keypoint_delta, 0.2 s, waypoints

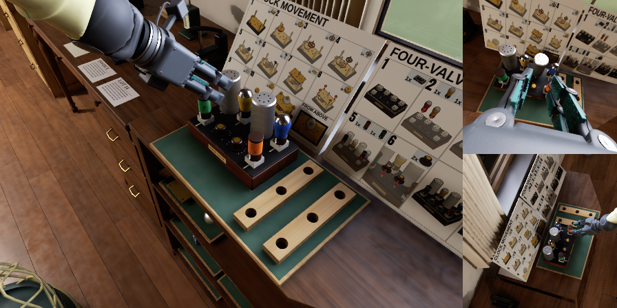R -41 332 491, 55 71 43, 62 0 -79, 38. Camera 596, -1 73 68, 100 1 0

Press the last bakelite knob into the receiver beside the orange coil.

R451484462497500500498500500
